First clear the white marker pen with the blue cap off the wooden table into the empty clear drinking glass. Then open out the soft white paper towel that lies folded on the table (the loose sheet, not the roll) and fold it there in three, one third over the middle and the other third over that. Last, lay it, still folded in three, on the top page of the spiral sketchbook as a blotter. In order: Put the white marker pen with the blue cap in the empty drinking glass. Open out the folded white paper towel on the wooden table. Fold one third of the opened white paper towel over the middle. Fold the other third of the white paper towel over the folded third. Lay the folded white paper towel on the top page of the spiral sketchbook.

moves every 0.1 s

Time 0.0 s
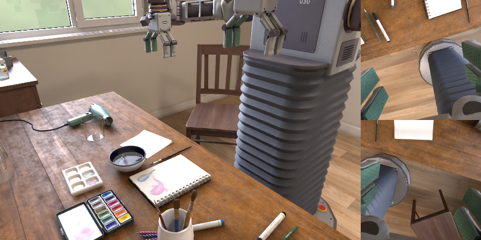C526 R481555502500600500439500580112e496525598 L544534412500600500439500579112e629510371

R501498500 L502499500500500500493
R501498500 L499507496500501500500e501498500
L494521489500504500486e506494499
L490533481500506500500e508499498
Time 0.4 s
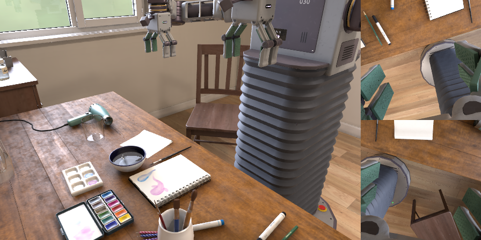C526 R481555502500600500439500580112e496526598 L542538410501600500441501581099e630509371

L490540476500507501489e506508498
L489542473500508501500e501516499
L487541473500508501488
R502499500 L486542474500508500500
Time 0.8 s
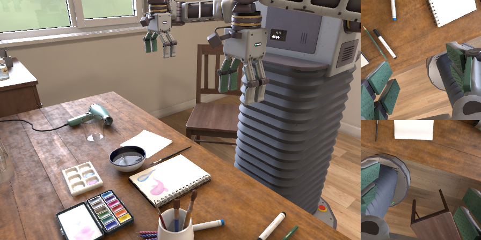C526 R481555502500600500439500580112e496526598 L536558398500600500451500587078e632514370

L486543475500508501488
L485545475499508501500
L484544474499508501489
L485544474499508501500
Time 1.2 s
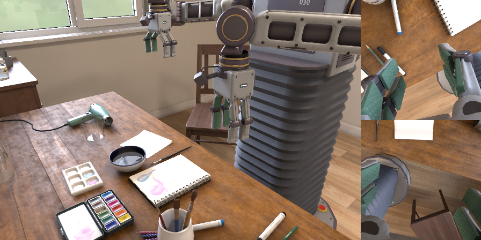C526 R481555502500600500439500580112e496526598 L530574389501600500460500592062e629521371

L488545474500508501489
L490546473500508501500
L489544472499508501492
L489539475499508501500
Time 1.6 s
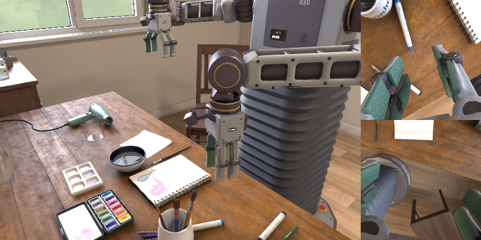C526 R481555502500600500439500580112e496526598 L524596376501600500473500596045e625528373

L490533479499507501500
L494521487
hold
hold
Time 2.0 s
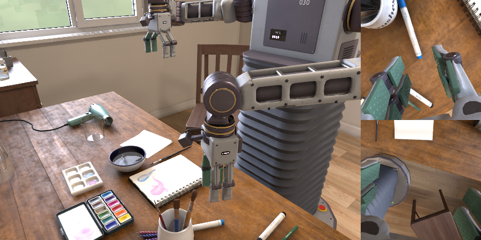C526 R481555502500600500439500580112e496526598 L521603372500600500477500597045e621532374

L501498500
hold
L501502500500501500500
L501513497
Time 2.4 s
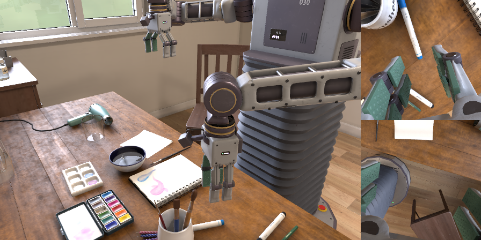C526 R481555502500600500439500580112e496526598 L521604372500600499478501598045e621532374

L502527495
L502538494
L501540495500501500500
L501533496
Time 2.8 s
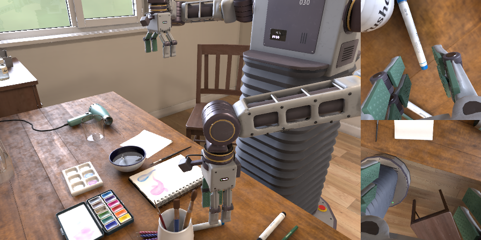C526 R481555502500600500439500580112e496526598 L521620369501600500479500598045e619537376

L501525498
L500519500
L500516501500500501500
L501509500
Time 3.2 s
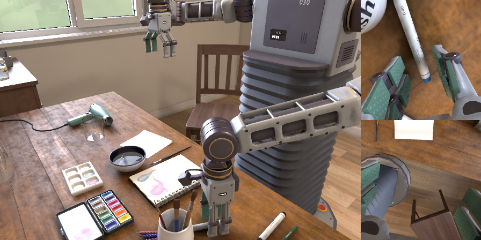C526 R481555502500600500439500580112e496526598 L521628369500600500479500598045e617541378

hold
hold
L501498501500500500460
L501498501500500500460
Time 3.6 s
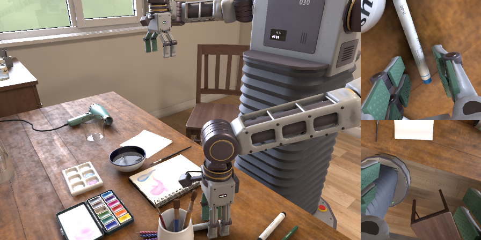C526 R481555502500600500439500580112e496526598 L521629369500600500479500598041e617542378

L501498500500500500460
L501498500500500501465
hold
hold
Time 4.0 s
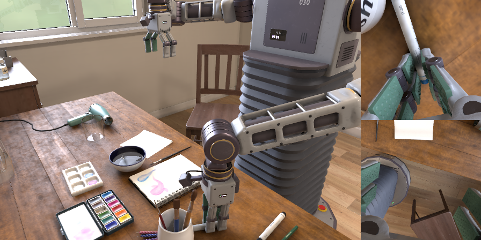C526 R481555502500600500439500580112e496526598 L521629369500600500479500598013e618542378

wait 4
L502497500
hold
hold
hold
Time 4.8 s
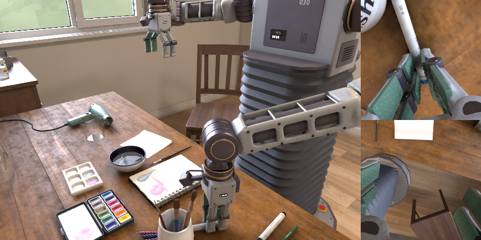C526 R481555502500600500439500580112e496526598 L521628369500600500479500598013e618542378

R502501487500504500494 L510495507
R503503471500508499485 L518490513
R505505458501511499500e484504457 L520482515e517488491
R506506451501513499482e485496453 L516474515e513485492
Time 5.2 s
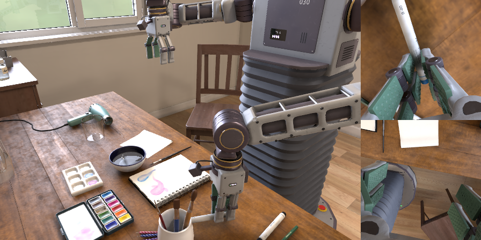C526 R482557490501600501450500586095e491528588 L527623374499600499479500598013e624539375

R505505450500514499500e487490453 L509462515e509486494
R505506451500514499488e490494453 L505455516500500499500e505486495
R505506451500513499500 L501451519
R506508450500513499489 L499455524500501500500
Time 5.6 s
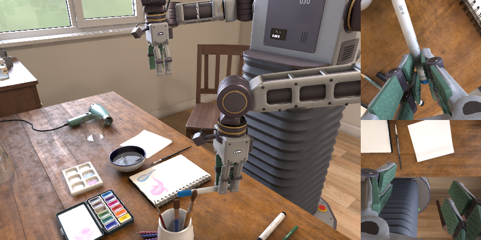C526 R483560468504600502468500595076e487526568 L529606381499600499479501598013e629532372

R505507450499514499500 L495463528500503505500
R503507451499514499488 L491471530500505510500
R503506450499514499500 L487479535500507514500
R503506449500514499489 L483484541499509515500
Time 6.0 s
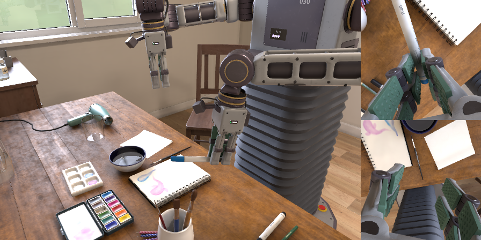C526 R484563447507600501487500599057e487527548 L525595394484599499487499599013e631529371

R504507449500514499500 L481487544499509516500
R504507451499514499492 L480488546499509517500
R504506459499512500500 L481491547499509517500
R503504470499509500500 L482493546499509516500
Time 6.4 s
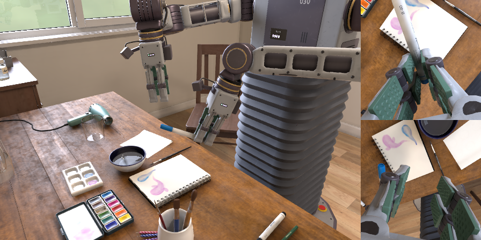C526 R485566428509600501505499600044e491526528 L516591413462592501500499600013e631531372

R502501484 L484494539499507514500
L487495531500506512500
L493497518
hold
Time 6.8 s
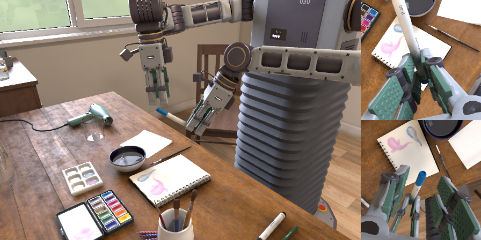C526 R485567426509600500508499600044e493526524 L512590423450587504507500600013e629534373

L500498501
hold
hold
hold
R501498502 L500499501
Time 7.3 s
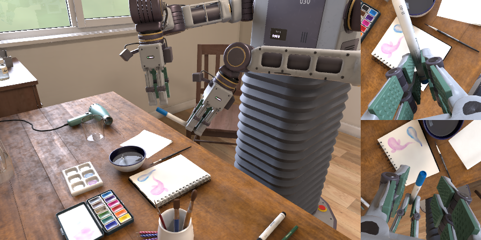C526 R485567425508600500508500600044e493526525 L512590423450587504507499600013e629534373

R501497503 L500499502
hold
hold
hold
R503507501
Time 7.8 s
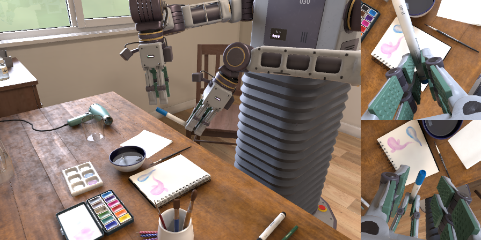C526 R485566426508600500508500600044e493526525 L512590423450587504507499600013e628534373

R505516501
R505522501
R505521501
R504519501
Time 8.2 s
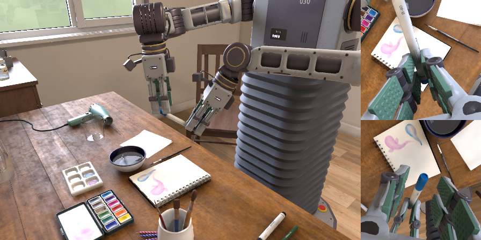C526 R487575426509600500508500600044e493530526 L512590423450587504507499600013e628534373

R503517501
R502510501
hold
hold
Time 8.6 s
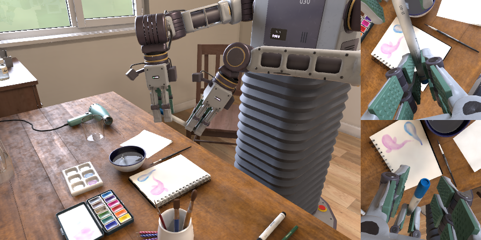C526 R488580426508600500508500600044e493532526 L512590423450587504507499600013e628534373

R501498501500501500460
R501498501500501500460
R500498501500500500460
hold
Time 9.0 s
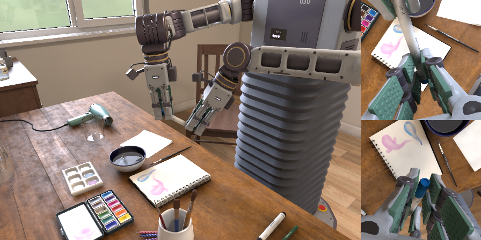C526 R488580426509600500508500600013e493532526 L512590423450587504507499600013e628534373

hold
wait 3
L501499501499500501527
hold
L501498501500500500500
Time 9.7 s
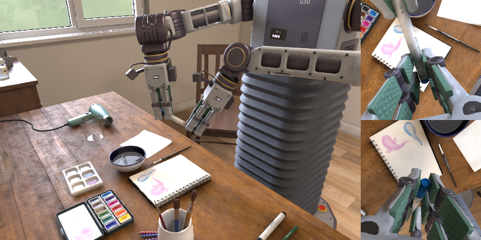C526 R488580426508600500508500600013e493532526 L512591423450586504507500600023e628534373

hold
hold
L500499501
L504493501
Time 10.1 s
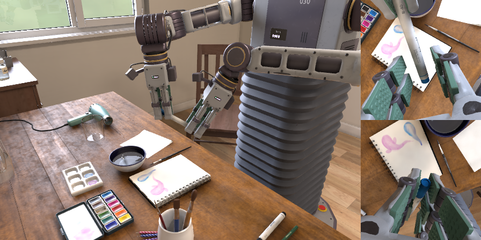C526 R488580426508600500508500600013e493532526 L512590423450587504507500600040e628534373

L510482501
L518470498500500500505
L525463495500500499500
R495498506500500502500 L532465489500499497500
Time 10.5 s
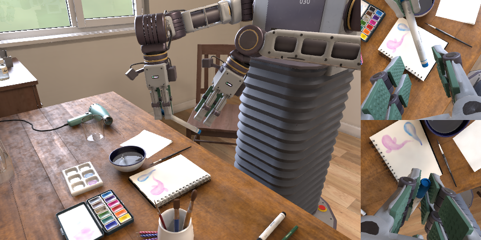C526 R488580426508600500508500600013e493532526 L520578422450587504507500600045e634530370

R483496513500499505500 L538473482500497494500
R469494521499498507500 L542480478500497492500
R460493525499497508500 L543484477500497492500
R455494528500497509500 L544485477500496492500
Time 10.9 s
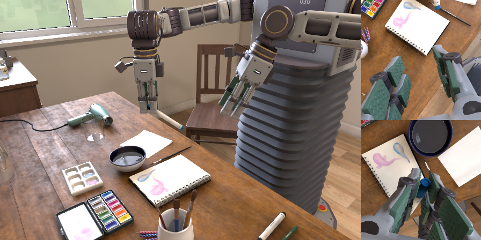C526 R474578434498600499505501600013e490530533 L537570412459591502503499600045e649524368

R456494528500496510500 L544485476500496491500
R456494528500496511500 L543484476500497491500e533488502
R455493529500497511500 L542483475500497492500e531487504
R455493529499497510500 L537484478500497493500
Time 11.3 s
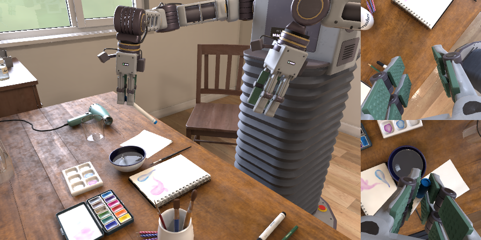C526 R455576446483599499500501600013e487526544 L554564401469595500497500600045e665519369

R456495529500497510500 L531488483500497494500
R455492529500497511500 L520491490500498495500
R457490529500497511500 L509496496
R456490530499497510500 L502498499
